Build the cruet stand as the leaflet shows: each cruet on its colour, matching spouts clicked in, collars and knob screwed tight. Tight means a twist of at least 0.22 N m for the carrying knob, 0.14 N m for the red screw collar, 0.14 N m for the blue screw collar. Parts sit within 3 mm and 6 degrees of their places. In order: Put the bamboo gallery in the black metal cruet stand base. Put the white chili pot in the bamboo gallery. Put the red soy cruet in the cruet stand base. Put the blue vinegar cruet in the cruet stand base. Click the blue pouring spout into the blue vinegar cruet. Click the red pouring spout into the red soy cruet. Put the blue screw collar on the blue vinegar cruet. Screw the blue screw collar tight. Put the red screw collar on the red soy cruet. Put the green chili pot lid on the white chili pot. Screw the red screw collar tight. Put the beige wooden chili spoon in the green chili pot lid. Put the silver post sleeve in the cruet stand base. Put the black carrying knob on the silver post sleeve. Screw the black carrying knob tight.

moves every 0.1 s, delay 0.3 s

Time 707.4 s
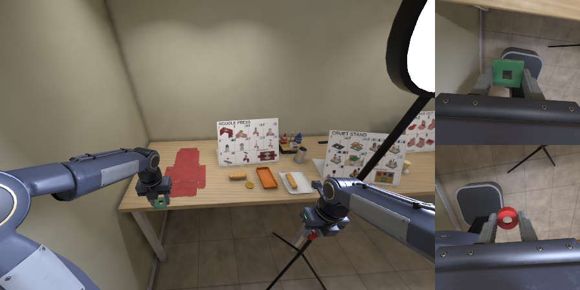C537 R581641312500600500600500502034e579540244 L446640340501600501599499511048e427544272

B560499500
B564498500
B568498500
B570498500
B570498500
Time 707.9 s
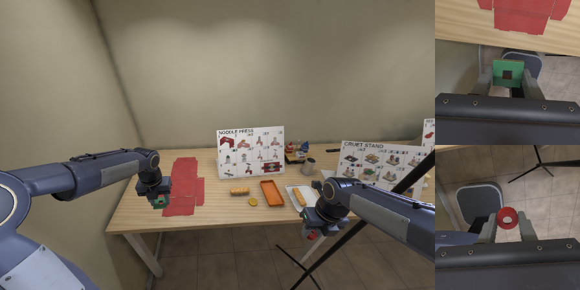C537 R581641312500600500600500502034e579540242 L446640340501600500599499511048e427544270

B570498500
B568499500
B565499500
B561498500
B557498501
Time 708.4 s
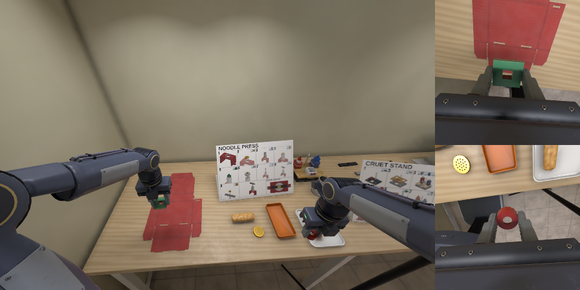C537 R581641312500600500600500502034e579540245 L446640339501600500599499511048e426544273

B551499501
B544499500
B537499500
B530499500
B521500500
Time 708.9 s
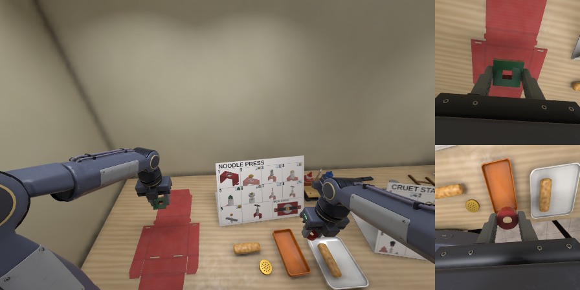C537 R581641311500600500600500502034e578540242 L446641339501600500599499511048e426544270

B512500500
hold
hold
R501488500
R502477505
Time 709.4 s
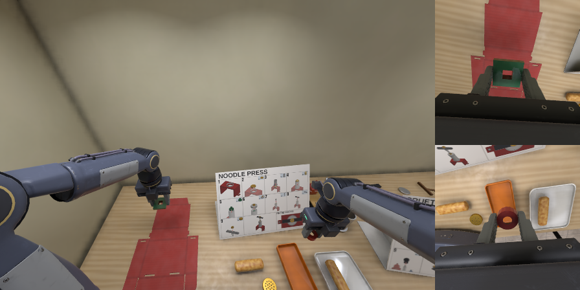C537 R581641311500600500600500502034e578540244 L446640339501600500599499511048e427544272

R510471516500499500500
R519472526
R527482534
R530494539500499500500
R531499540
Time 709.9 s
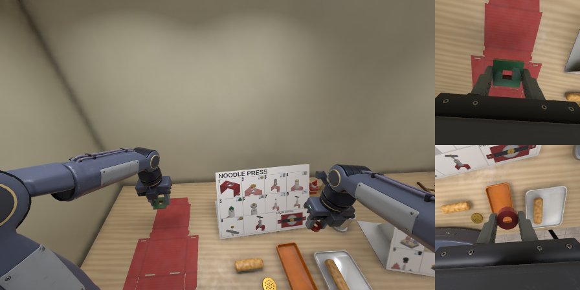C537 R584631317500600500600500503034e578540244 L446640340501600500599499511048e427544274

R532500541
R531500540
R531500541501499499500
R531500542
R531500543
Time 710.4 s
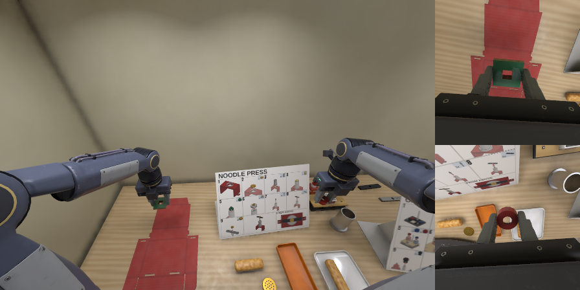C537 R602628341499600499600501504034e589546267 L446640339501600500599499511048e427544273

R530500542
R531500542500499500500
R530502542
R529506541501499499500
R525518534501499499500
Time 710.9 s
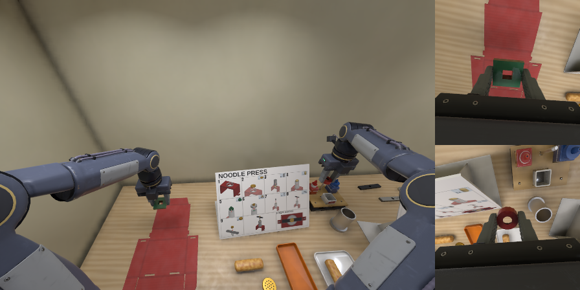C537 R617629362500600500600500505034e595556285 L446640339501600500599499511048e426544273

R520531527
R512540516
R506541506501499499500
R502531500
R500520499
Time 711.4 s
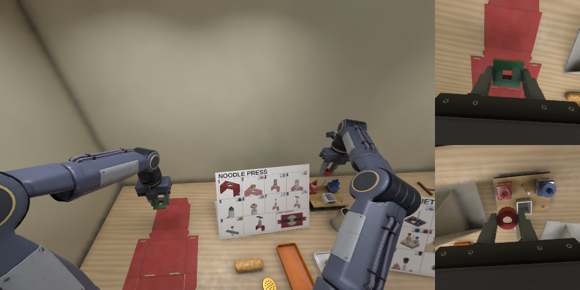C537 R630639381499600499600501507034e599578308 L446640339501600500599499511048e426544273

R499508499
hold
hold
hold
hold
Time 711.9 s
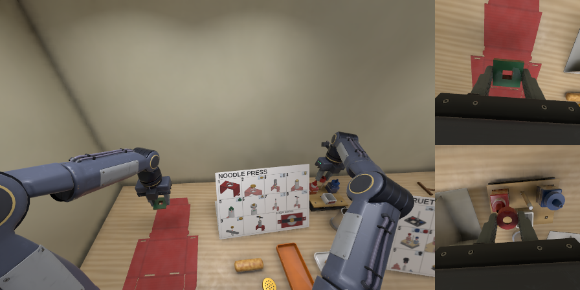C537 R631652382500600500600500508034e601583310 L446640339501600500599499511048e426544273

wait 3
R492503502
R485508503499500501500
R487516502
R495521500500500500500
R498521499e505508501
R499515498
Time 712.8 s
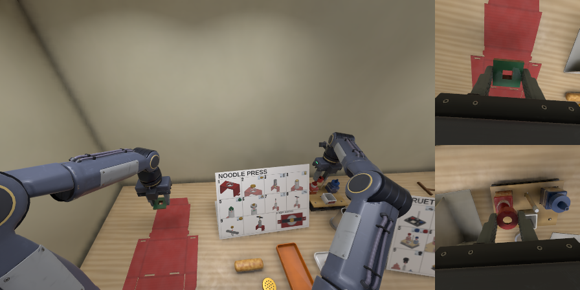C537 R628653383500600499600500508034e600584310 L446640339501600500599499511048e426544273

R500507498
R499501499
hold
hold
hold
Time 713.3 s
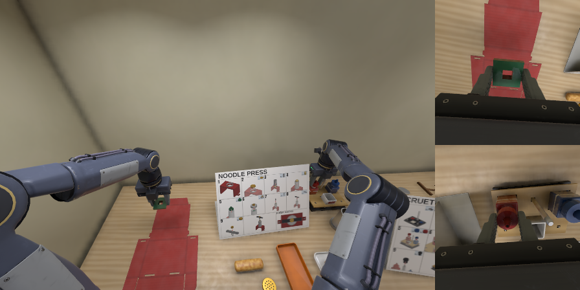C537 R627662383500600499600500508034e602586311 L446640339501600500599499511048e426544273

R499501499500500500514
R499501499500500500513
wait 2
R500498499501497500500
R500498499501478500500
R500498499500458500500
